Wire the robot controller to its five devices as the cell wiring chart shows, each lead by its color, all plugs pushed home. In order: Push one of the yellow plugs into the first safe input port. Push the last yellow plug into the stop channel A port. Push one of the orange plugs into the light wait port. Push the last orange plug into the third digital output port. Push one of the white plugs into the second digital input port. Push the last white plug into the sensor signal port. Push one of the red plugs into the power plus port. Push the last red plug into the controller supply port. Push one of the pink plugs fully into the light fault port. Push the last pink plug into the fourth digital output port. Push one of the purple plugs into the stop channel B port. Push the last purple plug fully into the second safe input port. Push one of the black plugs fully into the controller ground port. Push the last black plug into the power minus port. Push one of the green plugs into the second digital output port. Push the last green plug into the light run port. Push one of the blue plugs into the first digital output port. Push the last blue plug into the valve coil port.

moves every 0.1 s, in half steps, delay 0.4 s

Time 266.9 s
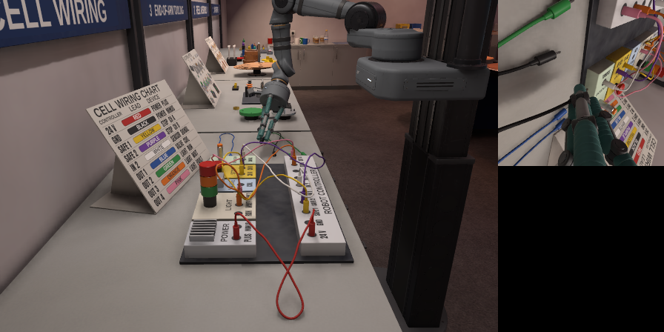C521 R507596567471566431570465437016e532492618

R483450430522474512500
R482460426520474513500
R482472422520476513500
R487480419522476512500e517468409
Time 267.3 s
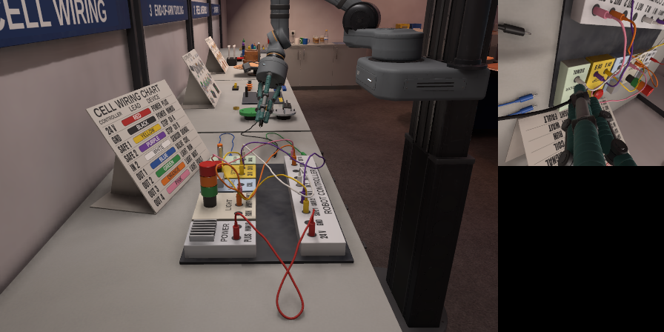C521 R506579556477577441581481445016e532466599

R492488414523474510500e518478412
R496492410523474510500e514486413
R499498409525476510500
R503500405525478510500
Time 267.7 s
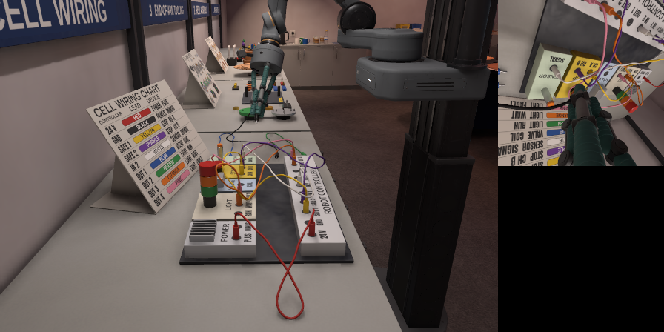C521 R502571539480585451591498459016e535453577

R509500404524478512500
R515500405526478514500
R521500406526478514500
R523498408526478514500
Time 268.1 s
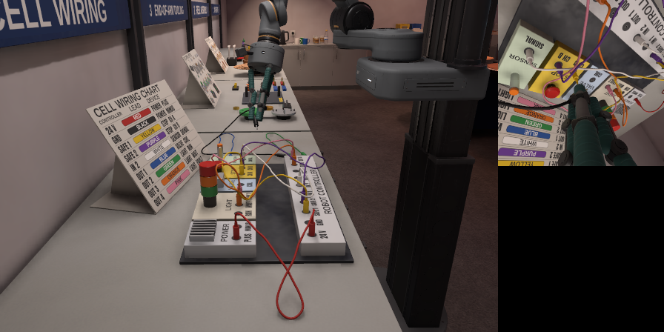C521 R502570519482591463597510479016e538449557

R526500413524480516500
R531502418524480516500
R533500422526480516500
R533500424525482518500
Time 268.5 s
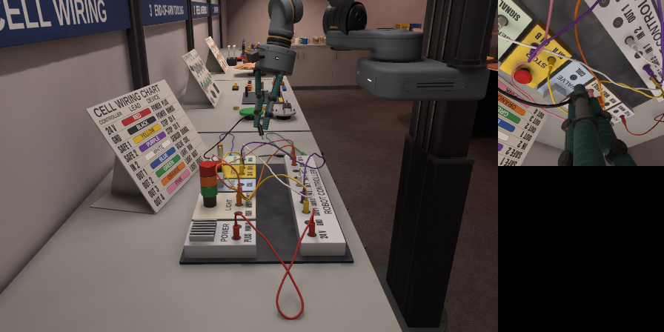C521 R507570495477595480597524501016e541446529

R535502421525482520500
R537502419525482520500
R536506415525482518500
R535512410525484518500
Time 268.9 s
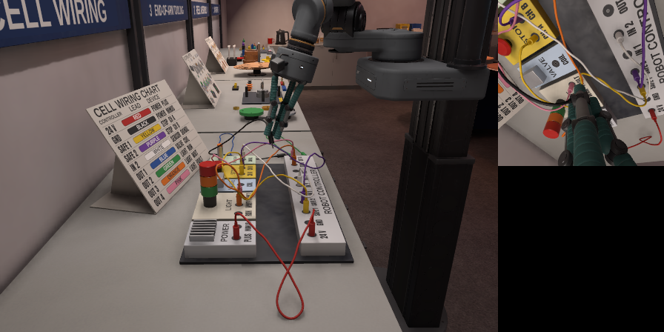C521 R513570480469595492593532518016e546447511

R533520408523486518500
R533530408519488517500
R530544414516494513500
R525554423513498508500
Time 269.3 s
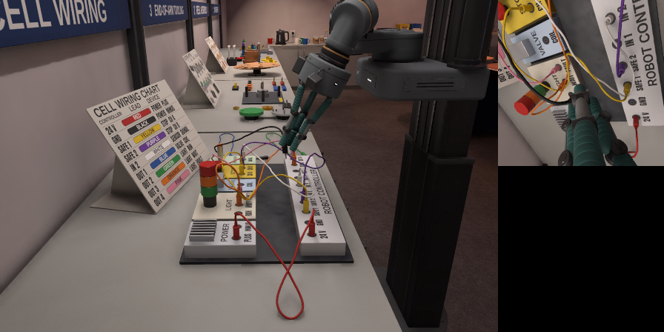C521 R521571462456590506584539537016e557451486

R518558440507500505500
R511558455502500502500
R506546473500500500500
R502530486
